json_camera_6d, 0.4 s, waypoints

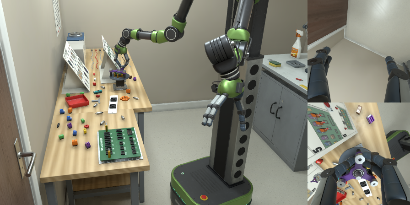R -227 -268 2172, 5 91 42, 98 3 -19, 16, tips 0 -16 145, 12 18 147, -12 16 146. L 228 69 952, -16 99 -3, 87 15 46, 126, tips 0 75 145, 12 -74 147, -12 -74 147. Base. Camera 1654, 1 -90 -43
{"right": {"position": [-0.227, -0.268, 2.172], "rotation": [0.182, -0.419, 0.890, 0.982, 0.028, -0.187], "gripper": 0.016, "thumb": [0.000, -0.016, 0.145], "index": [0.012, 0.018, 0.147], "middle": [-0.012, 0.016, 0.146]}, "left": {"position": [0.228, 0.069, 0.952], "rotation": [-0.463, -0.047, 0.885, 0.872, 0.154, 0.464], "gripper": 0.126, "thumb": [0.000, 0.075, 0.145], "index": [0.012, -0.074, 0.147], "middle": [-0.012, -0.074, 0.147]}, "base": [0.000, 0.000, 0.000]}

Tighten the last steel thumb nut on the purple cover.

{"right": {"position": [-0.227, -0.269, 2.172], "rotation": [0.191, -0.420, 0.887, 0.980, 0.031, -0.196], "gripper": 0.021, "thumb": [0.000, -0.019, 0.145], "index": [0.012, 0.021, 0.147], "middle": [-0.012, 0.019, 0.146]}, "left": {"position": [0.228, 0.069, 0.952], "rotation": [-0.463, -0.047, 0.885, 0.872, 0.154, 0.464], "gripper": 0.126, "thumb": [0.000, 0.075, 0.145], "index": [0.012, -0.074, 0.147], "middle": [-0.012, -0.074, 0.147]}, "base": [0.000, -0.001, -0.001]}
